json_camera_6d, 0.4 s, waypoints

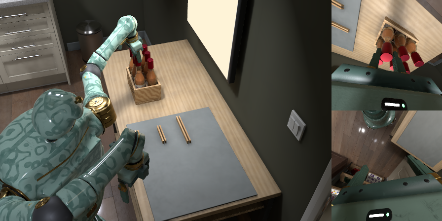R -98 245 1161, 1 72 69, 48 -61 63, 110. L -144 -266 1804, 16 64 75, -53 -59 62, 32. Base. Camera 2161, -1 -72 -69
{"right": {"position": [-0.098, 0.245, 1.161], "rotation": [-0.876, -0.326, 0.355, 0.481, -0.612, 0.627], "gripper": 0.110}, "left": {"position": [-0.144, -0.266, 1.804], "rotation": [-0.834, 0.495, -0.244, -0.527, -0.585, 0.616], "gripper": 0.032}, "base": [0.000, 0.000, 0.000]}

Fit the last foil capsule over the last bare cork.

{"right": {"position": [-0.097, 0.244, 1.161], "rotation": [-0.876, -0.326, 0.355, 0.482, -0.612, 0.627], "gripper": 0.110}, "left": {"position": [-0.144, -0.246, 1.824], "rotation": [-0.834, 0.495, -0.243, -0.526, -0.585, 0.617], "gripper": 0.001}, "base": [0.000, 0.000, -0.001]}
